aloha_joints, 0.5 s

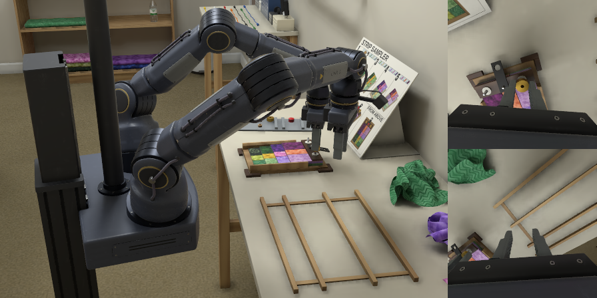R joints 27 38 52 84 -48 83 -106, 510 -214 1016, 0 0 -100, -66 -75 0, 37. L joints -44 63 -45 68 22 65 153, 564 22 920, 0 0 -100, -55 -83 0, 24. Torso joints 507. Base. Camera -131 -1337 1629, 26 86 -43, 95 -30 -1
[-0.767, 1.107, -0.784, 1.192, 0.384, 1.141, 2.675, 0.21, 0.465, 0.661, 0.914, 1.471, -0.843, 1.448, -1.849, 0.34, 0.507, 0.000, 0.000, 0.000]

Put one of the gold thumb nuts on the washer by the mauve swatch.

[-0.724, 1.089, -0.694, 1.193, 0.300, 1.112, 2.337, 0.17, 0.465, 0.662, 0.914, 1.470, -0.844, 1.448, -1.849, 0.34, 0.507, 0.000, 0.000, 0.000]
